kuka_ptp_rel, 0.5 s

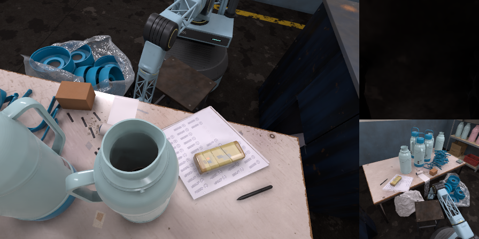R joints 13 75 -5 90 18 15 144, 686 -188 20, 1 0 -100, -100 -7 -1, 152, tips 0 -92 176, 30 90 178, 0 91 177, -30 91 177. Torso joints 7. Camera 1232 33 1237, -52 0 -85, -19 97 12

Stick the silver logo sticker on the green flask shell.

PTP_REL {A1 -0.31, A2 0.21, A3 -0.20, A4 -0.76, A5 0.15, A6 0.58, A7 0.17}
GRIP(143.9)
SET_index({index_x 0.0, index_y -0.9, index_z 0.6})
SET_middle({middle_x 0.0, middle_y -2.1, middle_z 0.8})
SET_ring({ring_x 0.0, ring_y -0.9, ring_z 0.7})
